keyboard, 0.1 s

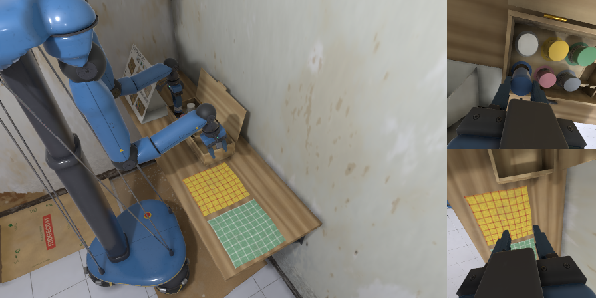R -30 907 895, 18 98 10, 84 -21 50, 50. L -261 985 1348, 3 100 1, 50 0 -87, 43. Base. Camera 1900, -1 71 71, 100 1 0

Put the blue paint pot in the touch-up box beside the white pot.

L> f3 x10
